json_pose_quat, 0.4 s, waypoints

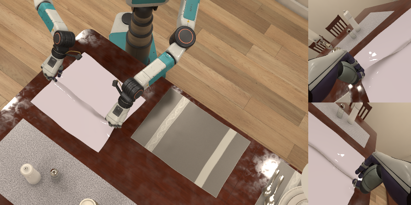R 386 -479 52, 0 0 -100, 69 -72 0, 11, tips 15 27 122, 21 55 121, 4 51 123, -12 52 119, -28 53 107. L 632 -243 53, 0 0 -100, -69 72 0, 0, tips 15 -42 122, 21 -51 120, 4 -50 124, -12 -47 119, -28 -50 106. Camera 1191 -333 1557, -38 18 -91, 17 98 12
{"right": {"position": [0.386, -0.479, 0.052], "rotation": [0.001, 0.928, 0.373, 0.000], "gripper": 0.011, "thumb": [0.015, 0.027, 0.122], "index": [0.021, 0.055, 0.121], "middle": [0.004, 0.051, 0.123], "ring": [-0.012, 0.052, 0.119], "little": [-0.028, 0.053, 0.107]}, "left": {"position": [0.632, -0.243, 0.053], "rotation": [0.000, -0.371, 0.929, 0.000], "gripper": 0.000, "thumb": [0.015, -0.042, 0.122], "index": [0.021, -0.051, 0.120], "middle": [0.004, -0.050, 0.124], "ring": [-0.012, -0.047, 0.119], "little": [-0.028, -0.050, 0.106]}}

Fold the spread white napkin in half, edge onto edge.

{"right": {"position": [0.386, -0.479, 0.051], "rotation": [0.002, 0.929, 0.370, 0.000], "gripper": 0.003, "thumb": [0.015, 0.035, 0.122], "index": [0.021, 0.052, 0.120], "ring": [-0.012, 0.051, 0.119]}, "left": {"position": [0.632, -0.243, 0.052], "rotation": [0.002, -0.366, 0.931, 0.000], "thumb": [0.016, -0.054, 0.117], "index": [0.021, -0.047, 0.118], "middle": [0.004, -0.046, 0.122]}}
